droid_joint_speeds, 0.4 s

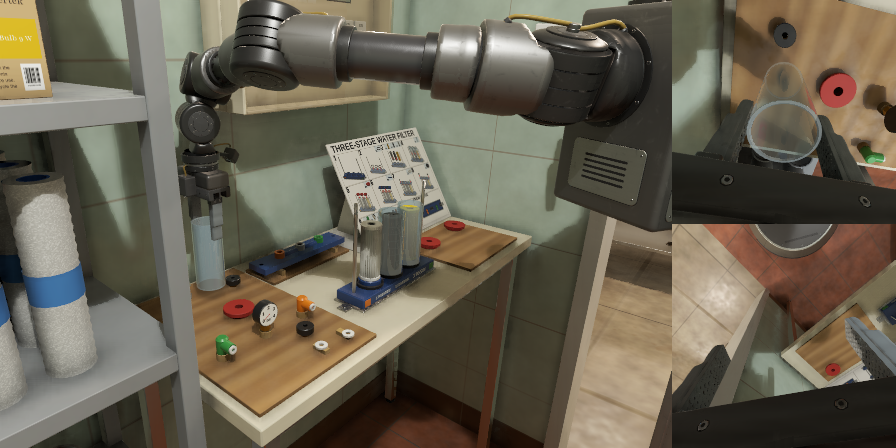R joints 139 24 -85 138 -66 47 -142, 292 -125 422, 0 0 -100, 0 100 0, 110. L joints 106 64 -128 58 -74 18 -157, 471 687 151, 0 0 -100, -88 -48 0, 57. Torso joints 756. Base. Camera -445 726 481, 89 -30 -34, -31 -95 1

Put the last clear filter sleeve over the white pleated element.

[-0.02, 0.00, -0.02, 0.01, 0.00, -0.03, -0.01, 0.00, 0.39, 0.42, 0.18, 1.24, -0.36, -0.42, 0.76, 0.55, 0.007, 0.000, 0.000, 0.000]
